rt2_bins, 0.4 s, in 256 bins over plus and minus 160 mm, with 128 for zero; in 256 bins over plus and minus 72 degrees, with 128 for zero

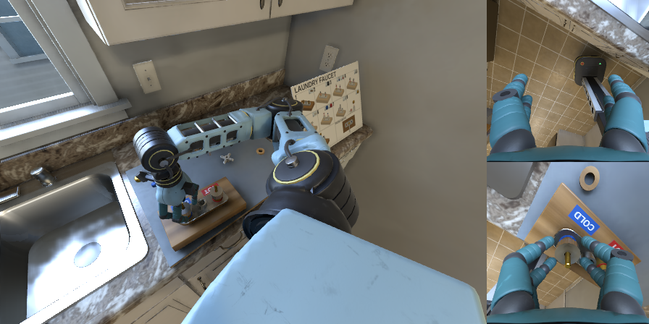R 352 -226 100, 0 0 -100, 20 -98 0, 38, tips 19 -27 131, 19 27 131, -19 27 131, -19 -26 131. L 350 321 329, 0 0 -100, 0 -100 0, 112, tips 19 66 131, 19 -66 131, -19 -66 131, -19 66 131. Base. Head -63 47. Camera 89 -71 564, 31 -61 -73, -89 -45 0

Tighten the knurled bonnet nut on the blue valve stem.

0 128 128 127 128 128 207 168 128 128 128 128 128 128 128 128 128 128 128 128 128 128 128 128 128 128 0 128 128 128 128 128 128 128 128 128 128 128 128 128 128 128 128 128
